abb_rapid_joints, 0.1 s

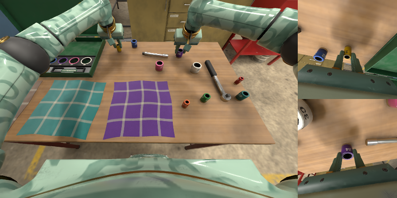R joints 107 28 -97 74 104 -85 74, 688 -174 41, 34 0 -94, 0 100 0, 34. L joints 96 20 -76 56 93 -93 63, 736 178 44, 37 -1 -93, 1 100 -1, 23. Torso joints 218. Base. Head 0 60. Camera 187 0 384, 50 0 -87, 0 -100 0
T_ROB_R: MoveAbsJ [106.6,27.5,-96.6,73.6,103.7,-85.3,73.5], vmax, fine, tool0;
T_ROB_R: g_MoveTo 33.7;
T_ROB_L: MoveAbsJ [96.5,19.8,-75.9,56.3,93.3,-92.8,63.2], vmax, fine, tool0;
T_ROB_L: g_MoveTo 22.8;
Set_torso [217.9];
Set_base [0.0,0.0,0.0];
Set_head [-0.1,60.2];

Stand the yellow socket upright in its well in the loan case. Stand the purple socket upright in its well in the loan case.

T_ROB_R: MoveAbsJ [107.4,27.5,-96.4,73.6,104.5,-86.1,73.7], vmax, fine, tool0;
T_ROB_R: g_MoveTo 0.0;
T_ROB_L: MoveAbsJ [97.0,20.0,-75.7,56.7,93.8,-93.7,63.6], vmax, fine, tool0;
T_ROB_L: g_MoveTo 0.0;
Set_base [0.2,-0.1,0.0];
